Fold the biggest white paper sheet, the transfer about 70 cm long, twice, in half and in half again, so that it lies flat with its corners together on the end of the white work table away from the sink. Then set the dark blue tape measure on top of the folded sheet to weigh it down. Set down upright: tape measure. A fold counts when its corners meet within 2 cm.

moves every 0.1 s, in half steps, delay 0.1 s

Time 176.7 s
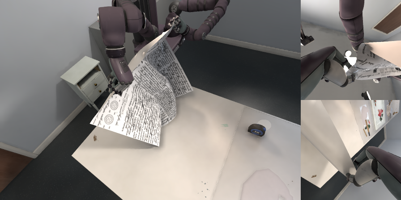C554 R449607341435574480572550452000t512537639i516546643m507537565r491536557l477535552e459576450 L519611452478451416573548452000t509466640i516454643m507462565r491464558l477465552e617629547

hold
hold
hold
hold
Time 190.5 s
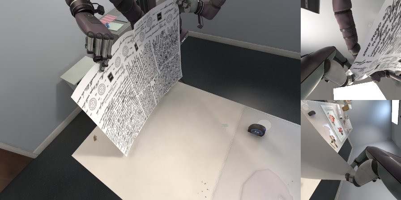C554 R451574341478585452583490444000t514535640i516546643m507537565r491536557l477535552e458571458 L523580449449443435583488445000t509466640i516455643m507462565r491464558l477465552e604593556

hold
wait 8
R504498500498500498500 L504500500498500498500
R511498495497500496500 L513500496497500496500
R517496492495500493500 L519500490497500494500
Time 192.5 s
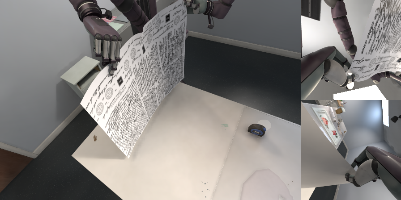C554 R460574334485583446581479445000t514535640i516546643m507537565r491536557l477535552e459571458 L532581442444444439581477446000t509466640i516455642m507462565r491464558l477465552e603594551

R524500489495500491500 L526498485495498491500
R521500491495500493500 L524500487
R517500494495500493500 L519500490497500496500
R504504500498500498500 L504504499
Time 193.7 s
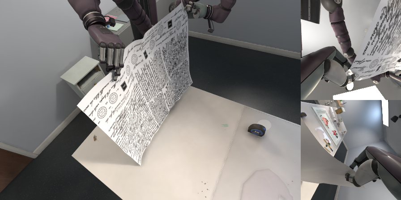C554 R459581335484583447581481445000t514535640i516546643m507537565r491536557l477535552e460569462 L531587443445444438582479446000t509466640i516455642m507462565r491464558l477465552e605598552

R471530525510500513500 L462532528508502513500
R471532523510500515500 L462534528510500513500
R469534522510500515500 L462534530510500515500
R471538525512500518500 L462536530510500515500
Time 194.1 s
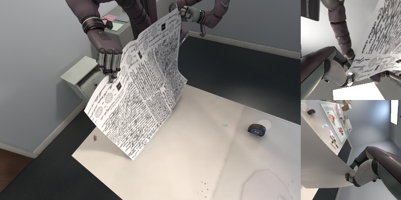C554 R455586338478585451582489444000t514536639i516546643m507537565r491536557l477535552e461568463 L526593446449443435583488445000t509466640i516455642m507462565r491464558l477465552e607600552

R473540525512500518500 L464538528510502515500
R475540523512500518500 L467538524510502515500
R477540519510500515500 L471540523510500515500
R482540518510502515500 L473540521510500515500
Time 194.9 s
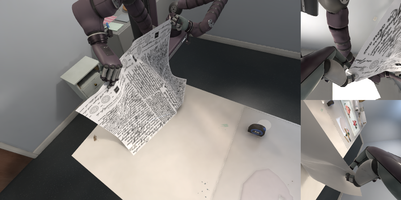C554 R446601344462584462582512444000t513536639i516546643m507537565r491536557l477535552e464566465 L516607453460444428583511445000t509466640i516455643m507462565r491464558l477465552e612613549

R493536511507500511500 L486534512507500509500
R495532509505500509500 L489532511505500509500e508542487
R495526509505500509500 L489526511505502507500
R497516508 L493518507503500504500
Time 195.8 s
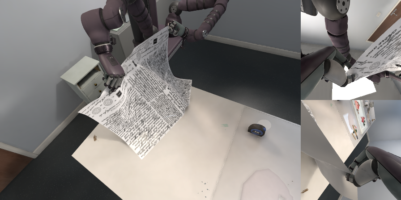C554 R444610346454583467580523445000t513536639i516546643m507537565r491536557l477535552e465566465 L513616455465445424582521447000t509466640i516455643m507462565r491464558l477465552e615623546

hold
hold
R497488506498500498500 L500488504498500500500
R495476505 L501478506496500498500
R493464505497500496500 L501466506497500496500
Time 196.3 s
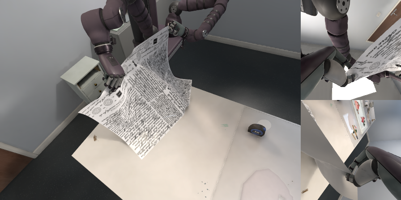C554 R444610346455583467581522445000t513536639i516546643m507537565r491536557l477535552e465566465 L513616455465445425582521446000t509466640i516455643m507462565r491464558l477465552e614623546

R493458507497500494500 L499460506497500494500
R493454507495500491500 L499454506495500493500
R493450507495500491500 L497452506495500491500
R493446507495500493500e497498496 L499448506493500491500
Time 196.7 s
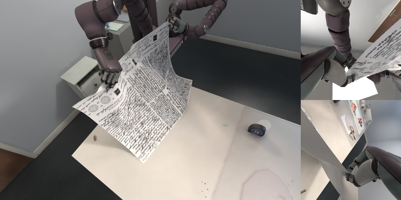C554 R443603346458584465581517445000t513536639i516546643m507537565r491536557l477535552e464566465 L513608455463444426583516446000t509466640i516455643m507462565r491464558l477465552e613615549

R493444507495500493500 L499446506495500491500
R495442505495500493500 L500446504495500493500
R495442505495500491500 L502444502495500493500
R494442503495500491500 L502444502495500493500
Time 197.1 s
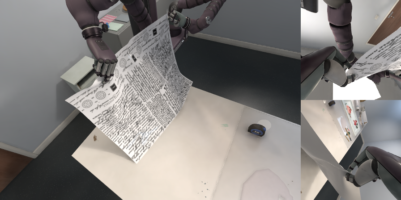C554 R442594347461584462582513444000t513536639i516546643m507537565r491536557l477535552e464566465 L513600455460444428583511446000t509466640i516455643m507462565r491464558l477465552e612609551

R494442503495500493500 L502444502493500493500
R496444503495500493500 L503446504495500493500
R498448504495500493500 L503448504495500493500e488472517
R500452504 L503450504
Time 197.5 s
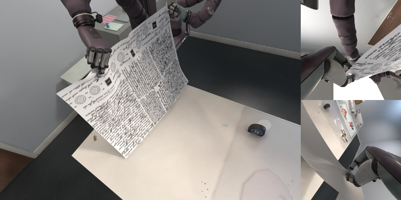C554 R442583346466585460583507444000t514536639i516546643m507537565r491536557l477535552e459569462 L513589455457443430583505445000t509466640i516455643m507462565r491464558l477465552e609600555

R500456504497500496500 L501454504497500496500
R500460502 L502460502497500496500
R500466502497500496500 L501466504
R498478504498500498500 L501480504
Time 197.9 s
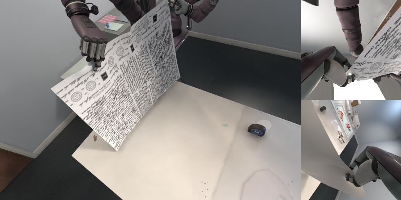C554 R442577346468585458583503444000t514536639i516546643m507537565r491536557l477535552e458571459 L513582455456443431584502445000t509466640i516455643m507462565r491464558l477465552e607597557

hold
hold
L500498504
hold
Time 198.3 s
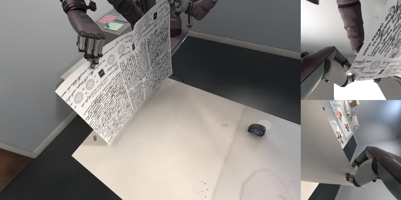C554 R442574346469585457583502444000t514536639i516546643m507537565r491536557l477535552e457573457 L514580455455443431584501445000t509466640i516455643m507462565r491464558l477465552e606596558

hold
hold
hold
hold
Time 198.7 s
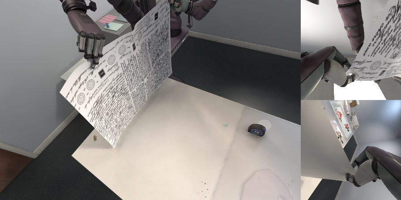C554 R442574346469585457583502444000t514536639i516546643m507537565r491536557l477535552e457573457 L514580455455443431584501445000t509466640i516455643m507462565r491464558l477465552e606596558

hold
hold
hold
hold
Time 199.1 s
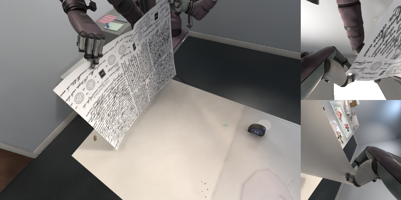C554 R442574346469585457583502444000t514536639i516546643m507537565r491536557l477535552e457573457 L514580455455443431584501445000t509466640i516455643m507462565r491464558l477465552e606596557

hold
hold
hold
hold
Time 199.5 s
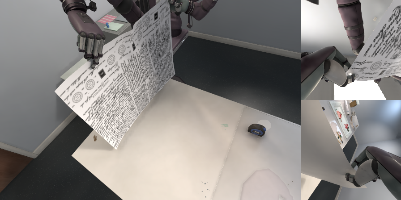C554 R442574346469585457583502444000t514536639i516546643m507537565r491536557l477535552e457573457 L514580455455443431584501445000t509466640i516455643m507462565r491464558l477465552e606596557

hold
hold
hold
hold
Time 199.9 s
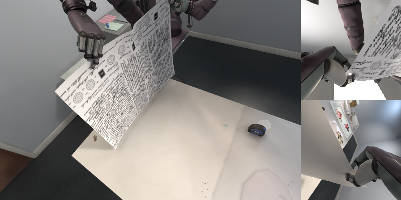C554 R442574346469585457583502444000t514536639i516546643m507537565r491536557l477535552e457573457 L514580455455443431584501445000t509466640i516455643m507462565r491464558l477465552e606596558

hold
hold
hold
hold
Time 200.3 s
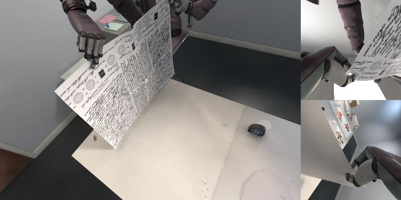C554 R442574346469585457583502444000t514536639i516546643m507537565r491536557l477535552e457573457 L514580455455443431584501445000t509466640i516455643m507462565r491464558l477465552e606596557

hold
hold
hold
hold
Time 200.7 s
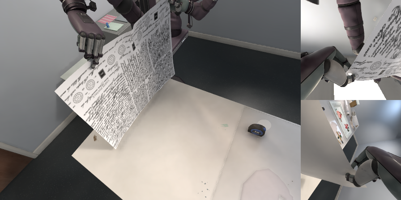C554 R442574346469585457583502444000t514536639i516546643m507537565r491536557l477535552e457573457 L514580455455443431584501445000t509466640i516455643m507462565r491464558l477465552e606596557

hold
hold
hold
hold
hold
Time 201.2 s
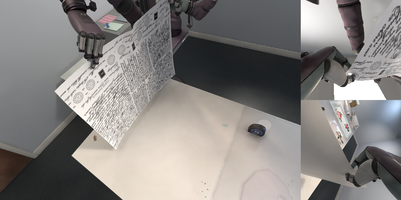C554 R442574346469585457583502444000t514536639i516546643m507537565r491536557l477535552e457573457 L514580455455443431584501445000t509466640i516455643m507462565r491464558l477465552e606596557

hold
hold
hold
hold
hold
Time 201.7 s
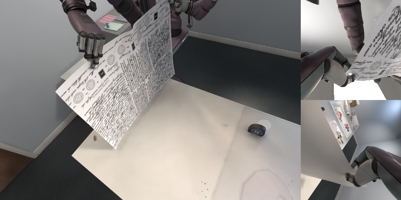C554 R442574346469585457583502444000t514536639i516546643m507537565r491536557l477535552e457573457 L514580455455443431584501445000t509466640i516455643m507462565r491464558l477465552e606596557

hold
R508502499 L506504499
R515508494 L515508494
R524512487 L524512489
R528512485 L528514487
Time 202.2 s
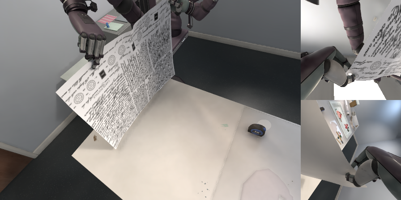C554 R443575345469585457583502444000t514536639i516546643m507537565r491536557l477535552e457573457 L515581455455443431584501445000t509466640i516455643m507462565r491464558l477465552e607596557

R532512484 L530514484
R534514482498500500500 L535514480498500498500
R537512480496500498500 L537514476
R539512477497500496500e507500493 L539514475497500496500
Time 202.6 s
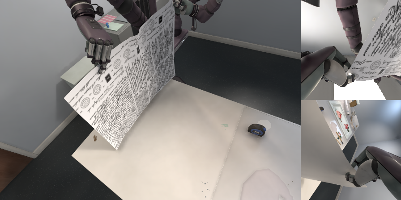C554 R449578342469585457583502444000t514536639i516546643m507537565r491536557l477535552e458573456 L520583451455443431583500445000t509466640i516455643m507462565r491464558l477465552e607598556

R539510475495500493500 L542514473497500494500
R542514473495500493500 L546514471495500491500
R541514475495500493500 L546516469495500491500
R541516475495500491500 L546520469495500493500
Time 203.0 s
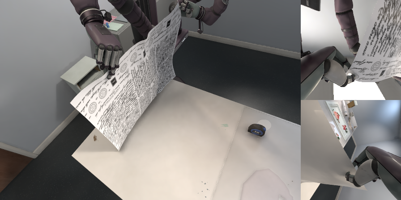C554 R457581336472585455583498444000t514536639i516546643m507537565r491536557l477535552e459573454 L529587445452443433583496445000t509466640i516455643m507462565r491464558l477465552e607600553

R545520475493500491500 L546522471495498493500
R545524475493500491500 L548526472495498493500
R545528477493500491500 L548528474493500491500
R543530477493500491500 L548532472493500491500
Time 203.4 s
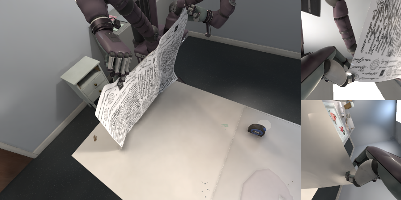C554 R464584331476585453582492444000t514536639i516546643m507537565r491536557l477535552e459573454 L536590440450443434583491445000t509466640i516455643m507462565r491464558l477465552e608602550

R541534477493500491500 L546534471493500491500
R541534477493500491500 L544538473495500491500
R539536479493500491500 L543538475495500491500
R537538478493498491500 L543540475495498491500
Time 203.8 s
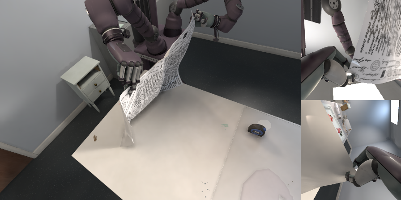C554 R472590326480584450582486444000t514536639i516546643m507537565r491536557l477535552e459574454 L544597435447443437582484445000t509466640i516455643m507462565r491464558l477465552e608606545

R533542478493500491500 L541542477493498491500e501534472
R531544480493500489500e499504494 L537544478493500491500
R528544483493500489500 L533544480493500491500
R526542485491500491500 L530542482493500489500
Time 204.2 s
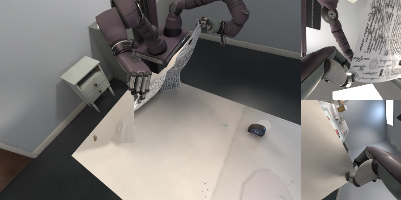C554 R479598321485583447581479445000t514536639i516546643m507537565r491536557l477535552e458574453 L551605430444444439581477446000t509466640i516455643m507462565r491464558l477465552e608611541

R522542489491500491500 L526540485493498489500
R517542490493500491500 L522540487493498491500
R515540492493500491500 L518540488495500491500
R513540494493500491500 L517540490495500491500
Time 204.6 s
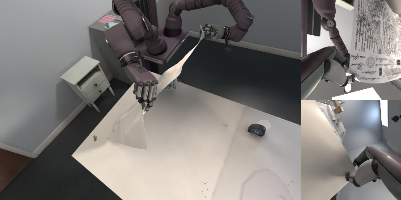C554 R484607318490581443579472446000t514535640i516546643m507537565r491536557l477535552e457575453 L557613426441445441580470448000t509466640i516455642m507462565r491464558l477465552e607617535

R511538495493500491500 L515538492495500491500
R508536497495498491500 L515538496495500493500
R506532499495500493500 L512534497495500493500
R504530500495500493500 L508530497495500493500
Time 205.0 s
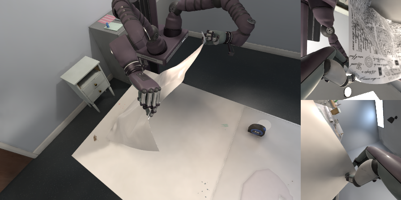C554 R486613316494580440578466447000t514535640i516546643m507537565r491536557l477535552e455575453 L559620424438446443578465449000t509466640i516455642m507462565r491464558l477465552e606619533

R502518502 L506518499
L502508502
hold
hold
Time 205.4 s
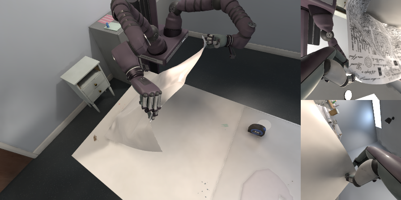C554 R487617316496579439577463448000t514535640i516546643m507537565r491536557l477535552e454576453 L560624424436447444577461449000t509466640i516455642m507462565r491464558l477465552e605621531

R500498502
hold
hold
hold
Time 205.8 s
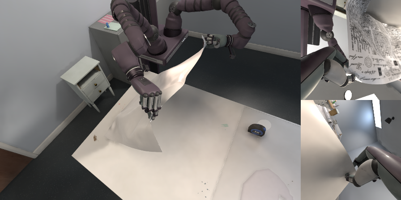C554 R487617316496579439577463448000t514535640i516546643m507537565r491536557l477535552e454576453 L560624424436447444577461449000t509466640i516455642m507462565r491464558l477465552e605621531

hold
hold
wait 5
Ri501488494 L500500504502500502500
Rt501501499i500497497m500499502r500499503l500499502
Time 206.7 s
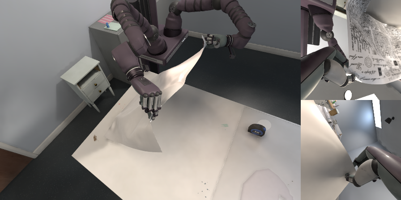C554 R487617316496579439577463448000t514535640i516546642m507537565r491536557l477535552e454576453 L560624424436447444577461449000t509466640i516455642m507462565r491464558l477465552e605621531

Rt501487500i500515499m499498509r500498506l500498505 L500500504503500504500
R499494506t501477500i499526499m499500509r500496512l501496508 L500500504503500506500
R500478516t501477500i499526499m499499511r500497509l501497507 L500500504503500506500
R505460529t500486500i500515499r500499506l500499506 L498500504503500506500
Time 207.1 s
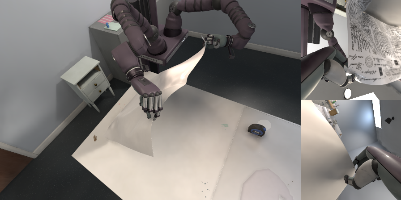C554 R487617316496579439577463448008t515524640i515559641m506536573r491533564l478533557e454576453 L560624423438447443578464449000t509466640i516455642m507462565r491464558l477465552e606622531

R503450539t500495500 L497500506505500507500
R501452542i501500500 L497500506505500509500
R495466544504508497500 L497502506505500509500
R489482543507518493500 L498502504505500509500
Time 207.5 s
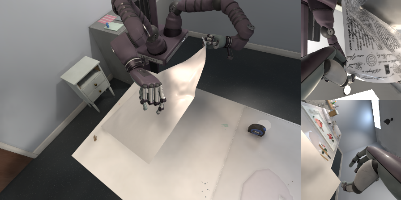C554 R487610321496579438577463448029t515510640i515574640m506535579r491532570l478532563e456572458 L560625424440446441579469448000t509466640i516455642m507462565r491464558l477465552e606623532

R480494544511526489500 L500502504507500509500
R472498547512530487500 L500502504507500509500
R462498548514532488500e605466535 L498502504507500511500
R455498551514534488500 L495500505507500511500
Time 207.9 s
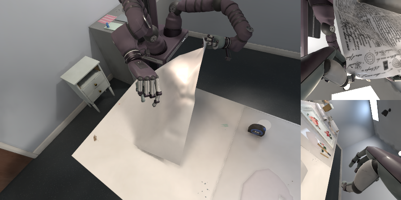C554 R484609328493582443567462436029t515510640i515573640m506535580r491532570l478532563e467565466 L560625424443445439581476446000t509466640i516455642m507462565r491464558l477465552e607624532

R453496555514534488500 L498500504507500511500
R447494558514536488500 L495500505505500509500
R446494560514536488500 L498502504505500509500
R448496560514536486500 L498502504505500511500
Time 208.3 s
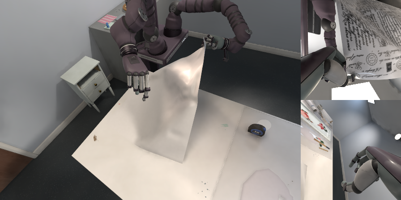C554 R474609338488588453546463419029t515510640i515573640m506535580r491532570l478532563e487561473 L560626424447444437582484445000t509466640i516455642m507462565r491464558l477465552e608626533

R452500561516536486500 L500502504507500511500
R458504563516536488500 L497502506507500511500
R460512564516536488500 L497500506507500509500
R462518566514536488500 L495502505505500509500
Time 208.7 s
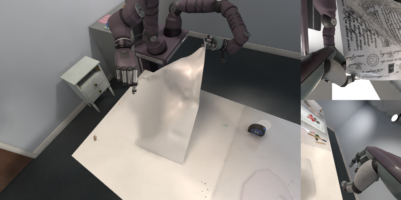C554 R467609347487592463527467409029t515510640i515573640m506535580r491532570l478532563e495560476 L560626424450443434583491445000t509466640i516455642m507462565r491464558l477465552e609628534

R462524566514534488500 L498500504505500509500
R463528568513532490500 L498502504505500509500
R468532567513530490500 L499500506505500509500
R472534563511530489500 L499502506505500507500
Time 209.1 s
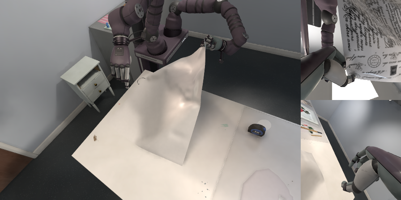C554 R460614359487595473505474404029t515510640i515573640m506535580r491532570l478532563e505562479 L560627424453443432583497445000t509466640i516455642m507462565r491464558l477465552e610629534

R473532559511528489500 L499500506505500507500
R473530555509526491500 L498500504503500506500
R478528552509522493500 L498500504503500506500
R482524546507518493500
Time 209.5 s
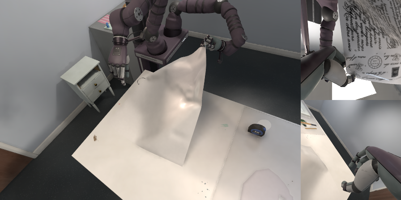C554 R455620370490598482486480403029t515510640i515573640m506535580r491532570l478532563e512563480 L560627424456443430583503445000t509466640i516455642m507462565r491464558l477465552e610630535

R488516531 L500498504502500502500
R494506517502506498500 L498498504
R497500506502502500500
hold
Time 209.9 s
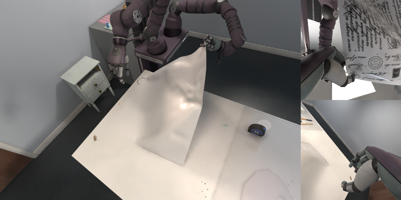C554 R453624376492599485478484404029t515510640i515573640m506535580r491532570l478532563e515564481 L560628424457443430583505445000t509466640i516455642m507462565r491464558l477465552e611630535

hold
hold
hold
hold
